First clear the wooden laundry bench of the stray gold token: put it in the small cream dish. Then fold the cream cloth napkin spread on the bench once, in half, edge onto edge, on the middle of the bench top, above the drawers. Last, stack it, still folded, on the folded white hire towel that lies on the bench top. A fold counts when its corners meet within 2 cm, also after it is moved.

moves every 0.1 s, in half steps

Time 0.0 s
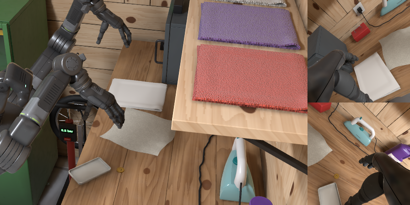C534 R471722555500600500599500489096t515488623i521606624m504606625r487607622l472604602e410714500 L470710669500600500401500511096t515512623i521394624m504394625r487393622l472396602e413726697

R498498498 L496498498
Rm500498500
Ri498500500m500481499r500489501l500498501
R496498498i496500500m500456485r500458494l502476507 L498496498
Ri495500500m502445462r502437467l506446496
Rm502460457r503450448l507439468
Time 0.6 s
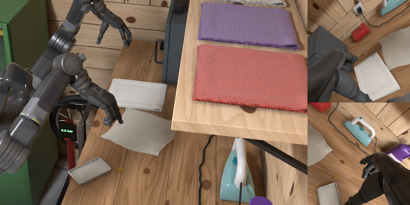C534 R471722555500600500599500489075t515488623i517605624m505552599r488549602l476562605e410714500 L470710669500600500401500511096t515512623i521394624m504394625r487393622l472396602e413726697

Ri498500500m502483470l505462455
Rm501496487l501489465
Rm500499494l500500486
Ri500499500m500500495r500501495l500502494
R500508498500506500500t500506501i500494501
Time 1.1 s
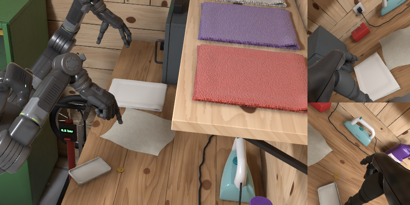C534 R471722555500600500599500489071t515488623i515604624m506544575r490540568l478539561e410713500 L470710669500600500401500511096t515512623i521394624m504394625r487393622l472396602e413726697

R504524498500514500500t500511501i500489501
R510544499500524500500t500512501i500486498
R514558500500532500500t500510499i500486492
R518572500500536500500t500510493i500487484
R518582500500536500500t500513486i501489486
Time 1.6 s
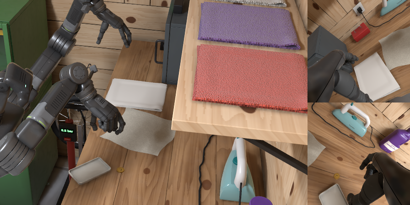C534 R475736555500600500594500465040t515507621i516580613m506544574r490540566l479539560e413716500 L470710669500600500401500511096t515512623i521394624m504394625r487393622l472396602e413726697

R522588499500536500500t501511484i500497492
R524588499500536500500t500507490i500496497
R524586501500536500500t500505495
R526586501500536500500
R526576501500534498500t500505499i500496499m500500499r500500499l500500499
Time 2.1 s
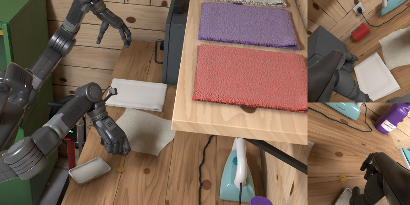C534 R482759556500600500578500438026t516518607i516575607m506544574r490540566l479539560e421722504 L470710669500600500401500511096t515512623i521394624m504394625r487393622l472396602e413726697

R524566499500528498500t500501499i500499500m500500501e525520523
R520552498500518500500i500501500m500500501
R514538500500508500500l501500500
R508526499r500500501
hold
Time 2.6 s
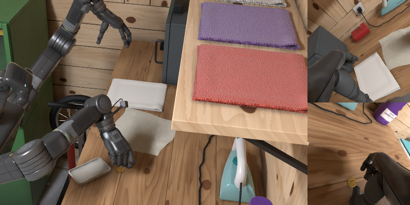C534 R487770556500600500571500429025t516519606i516575607m506544575r490540566l479540559e425726507 L470710669500600500401500511096t515512623i521394624m504394625r487393622l472396602e413726697

hold
hold
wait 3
R496496498
hold
hold
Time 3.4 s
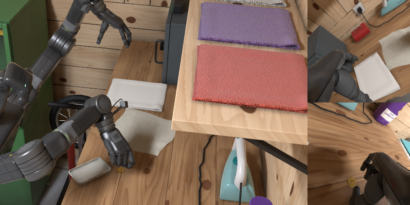C534 R486770556500600500571500429026t516519606i516575607m506544575r490540566l479540559e425726507 L470710669500600500401500511096t515512623i521394624m504394625r487393622l472396602e413726697

hold
R494512499
R492524501
R492532499
R496532500
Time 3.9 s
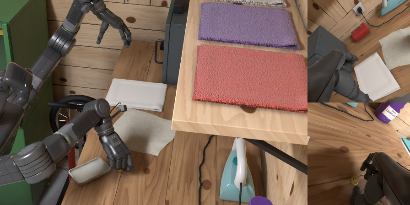C534 R485775556500600500571500429026t516519606i516575607m506544575r490540566l479540559e426728506 L470710669500600500401500511096t515512623i521394624m504394625r487393622l472396602e413726697

R498526500
R498516500
R496506498
hold
hold
hold
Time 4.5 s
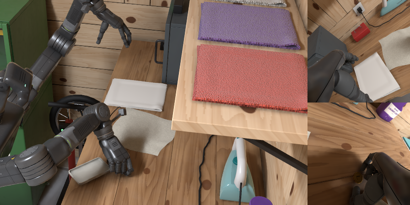C534 R485778556500600500571500429026t516519606i516575607m506544575r490540566l479540559e427730505 L470710669500600500401500511096t515512623i521394624m504394625r487393622l472396602e413726697

Rt501504500i500495500
hold
Ri501495500
Rt500502500i500495500
Ri500495500
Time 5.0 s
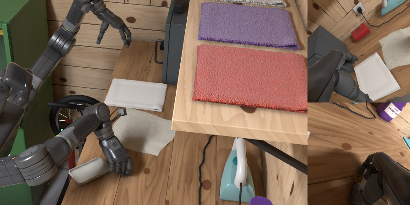C534 R485778556500600500571500429018t517523606i517568607m506544575r490540566l479540559e427730505 L470710669500600500401500511096t515512623i521394624m504394625r487393622l472396602e413726697

Rt500502500i500496500
Rt501503500i501495500
Rt501504500i501495500
Rt501504500i501495500
Rt500499500i499500500
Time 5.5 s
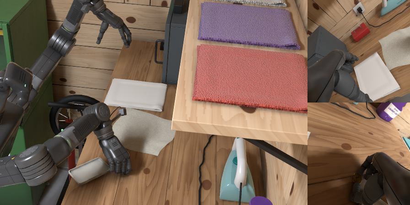C534 R485778556500600500571500429012t517526607i518564608m506544575r490540566l479540559e427730505 L470710669500600500401500511096t515512623i521394624m504394625r487393622l472396602e413726697

Rt500502499i500497499m500500498r500500499
Rt500503498i501496498m500500497r500500497l500500497
Rm500500497
Rt500504498i501495498m500500497r500500497
Rm500500497r500500497l500500498
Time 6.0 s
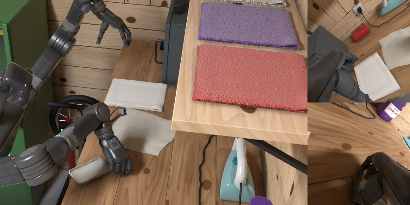C534 R485778556500600500571500429012t518527607i518564608m506544571r490540563l479540556e427730505 L470710669500600500401500511096t515512623i521394624m504394625r487393622l472396602e413726697

Rm500500497r500500497l500500498
hold
R498498498m500500497r500500497l500501498
R498492498
R498484498m500500497r500501498l500501498
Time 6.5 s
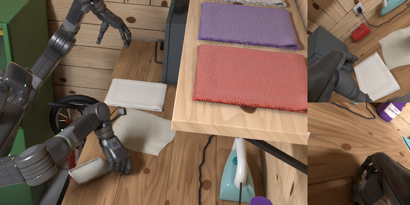C534 R485777556500600500571500429012t518527607i518564609m506544566r490540559l478541553e427730505 L470710669500600500401500511096t515512623i521394624m504394625r487393622l472396602e413726697

R498474500
R496470500
R488462499502490500500m500501499r499501499
R477456493500480500500
R459448489500470498500
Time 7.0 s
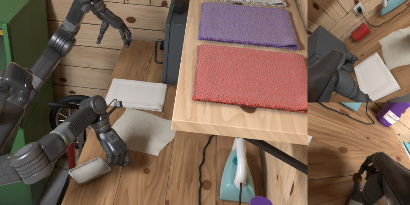C534 R483769556500600500577500436012t518527607i518565609m506545564r490541558l478541552e424727504 L470710669500600500401500511096t515512623i521394624m504394625r487393622l472396602e413726697

R441450487500462498500
R419466484502458500500
R406492481500458502500
R417524484500458500500e462516431
R443548487500460500500
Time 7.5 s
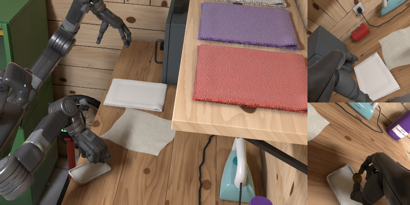C534 R463767552501600500594499467012t518527607i518565609m506545564r490541557l478541552e414726487 L470710669500600500401500511096t515512623i521394624m504394625r487393622l472396602e413726697

R467554492500466502500
R480548496500474502500
R490534499500484500500
R494522497
hold
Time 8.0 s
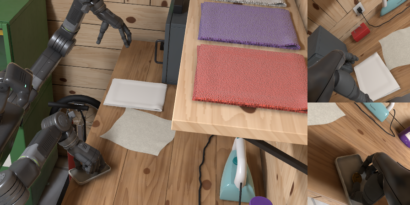C534 R460776551501600500599499483012t518527607i518565609m506545564r490541557l478541552e412733479 L470710669500600500401500511096t515512623i521394624m504394625r487393622l472396602e413726697

R498502498
hold
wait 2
Rt499501499i500497498
Rt500499500i500499500
Ri500501500
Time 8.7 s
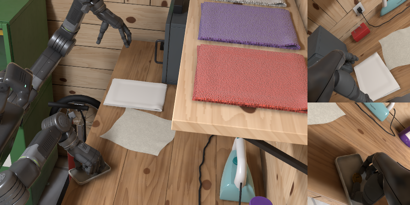C534 R460777551500600500599499483012t517527607i518564609m506545564r490541557l478541552e412733479 L470710669500600500401500511096t515512623i521394624m504394625r487393622l472396602e413726697

Rt500498500i500502500
Rt500497500i500505500m500500501r500500501l500500501
Rt499494500i499508499m500499505r500500503l501498503
Rt499496500m500500506r500499504
Rm500500506l501498503
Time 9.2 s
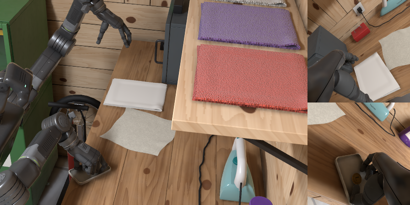C534 R460777551501600500599499483022t517521607i517573608m506544569r490541561l479539555e412733479 L470710669500600500401500511096t515512623i521394624m504394625r487393622l472396602e413726697

Ri500501500m500500505r500500502l501499503
Rr500500502l500500502
Ri500499500r500500502l500500502
R498496500m500500501r500500502
R498494500r500500502l500500502
R498488498r500500502
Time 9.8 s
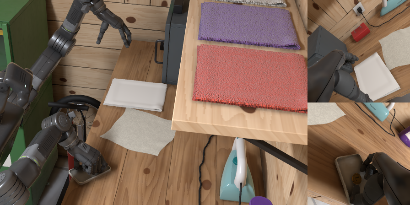C534 R460776551500600500599500483022t516521607i517572608m506544574r490540564l479538559e412733479 L470710669500600500401500511096t515512623i521394624m504394625r487393622l472396602e413726697

R498478500
R496462503
R490450517
R482440532
R477444542e501460538
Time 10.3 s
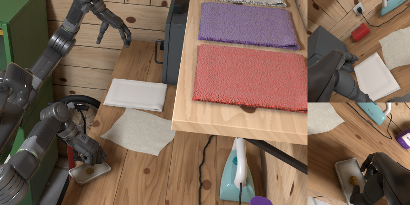C534 R459767555500600500598499483022t516521607i517572608m506544574r490540566l478539560e412728483 L470710669500600500401500511096t515512623i521394624m504394625r487393622l472396602e413726697

R477450544
R480468532
R488484517
hold
hold
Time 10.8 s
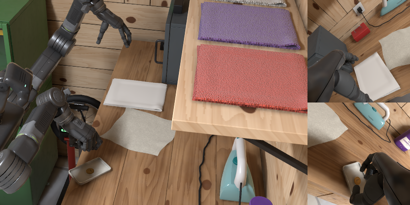C534 R455760562501600500598499483022t516521607i517572608m506544574r490540566l478539560e412722489 L470710669500600500401500511096t515512623i521394624m504394625r487393622l472396602e413726697

hold
R498498498
Lr500502500
Li501500500m501500500r500520501l501508504
Li502500500r501551487l503537506
Li502500500m502500500r502562457l507561486
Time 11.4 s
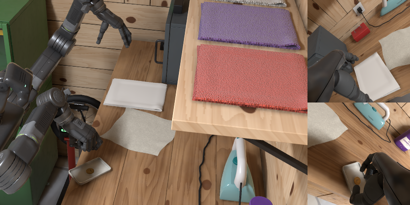C534 R455760562501600500598499483022t516521607i517572608m506544574r490540566l478539560e412722489 L470710669500600500401500511096t515512623i522395624m505394625r488419621l473409608e413726697

Lr502541448l506552460
Lr502514463l504526456
Lr501501487
hold
Lr500500498l501500498
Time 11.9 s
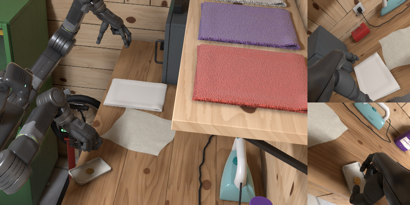C534 R455760562500600500598499483022t516521607i517572608m506544574r490540566l478539560e412722489 L470710669500600500401500511096t515512623i523394624m506394625r490460570l479462563e413726697

Rt501498504i500504506m500500505 Ll501500498
Rt501490513i501514515m499505523 Lr500500498
Rt501478517i501526516m499522542 Lr500500498l500500498
Rt500471511i504527508m500554543
Rt500477503i506514502m501552526
